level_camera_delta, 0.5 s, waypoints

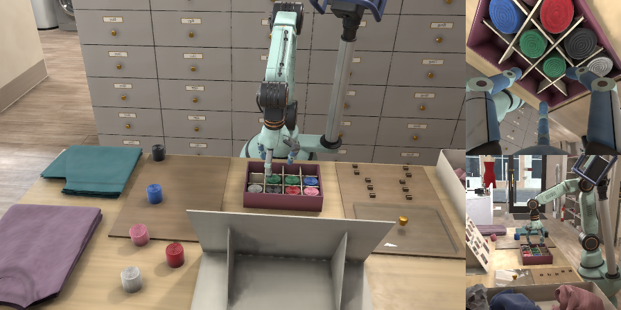R 125 726 1134, 6 99 14, -99 8 -14, 80, tips 0 -48 146, 42 24 147, -41 24 147. Base. Camera 822, 0 52 85, 100 1 0

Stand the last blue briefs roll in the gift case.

R437481488498503501499t500501500i499499500m500499500
